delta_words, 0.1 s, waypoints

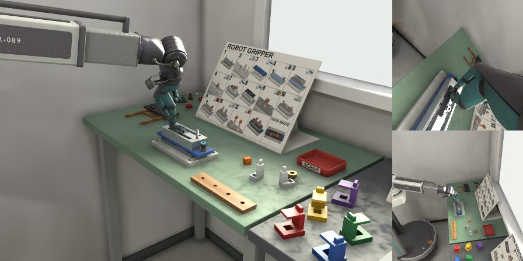R -73 427 1145, 31 95 0, -55 17 82, 0, tips 16 38 122, 16 62 122, 7 33 70, -8 29 64, -17 30 56. Base. Camera 529, 0 38 93, 100 0 0

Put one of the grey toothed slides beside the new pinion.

R up 1 tipaway 0t502513495i501490498m500500500r500500499l501500502 B500500499
